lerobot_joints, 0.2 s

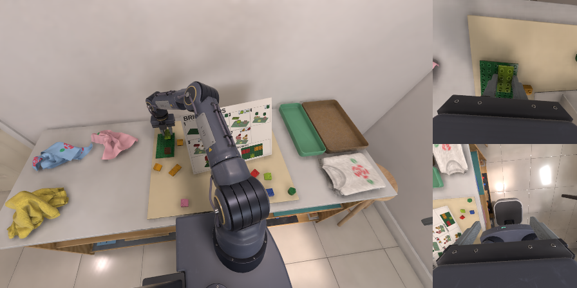R joints -32 28 22 77 -22 94 55, 375 32 485, 0 0 -100, 0 -100 0, 110. L joints 103 61 -35 51 46 60 -47, -197 721 54, 0 0 -100, 100 -2 0, 31. Torso joints 589. Base. Head 82 55. Camera -19 74 832, 8 57 -82, 99 -14 0
{"right_j1.pos": -31.8, "right_j2.pos": 28.1, "right_j3.pos": 22.1, "right_j4.pos": 76.6, "right_j5.pos": -22.2, "right_j6.pos": 93.7, "right_j7.pos": 54.8, "right_grip.pos": 100, "left_j1.pos": 102.5, "left_j2.pos": 61.4, "left_j3.pos": -34.9, "left_j4.pos": 50.8, "left_j5.pos": 46.0, "left_j6.pos": 60.5, "left_j7.pos": -46.8, "left_grip.pos": 28, "t1.pos": 588.8, "forward.pos": 0.0, "left.pos": 0.0, "turn_left.pos": 0.0, "pan.pos": 82.0, "tilt.pos": 55.1}

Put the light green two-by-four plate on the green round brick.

{"right_j1.pos": -31.8, "right_j2.pos": 28.2, "right_j3.pos": 22.2, "right_j4.pos": 76.5, "right_j5.pos": -22.2, "right_j6.pos": 93.7, "right_j7.pos": 54.8, "right_grip.pos": 100, "left_j1.pos": 102.6, "left_j2.pos": 61.6, "left_j3.pos": -34.9, "left_j4.pos": 50.6, "left_j5.pos": 46.0, "left_j6.pos": 60.4, "left_j7.pos": -46.8, "left_grip.pos": 1, "t1.pos": 588.8, "forward.pos": 0.0, "left.pos": -0.1, "turn_left.pos": 0.0, "pan.pos": 81.9, "tilt.pos": 55.1}
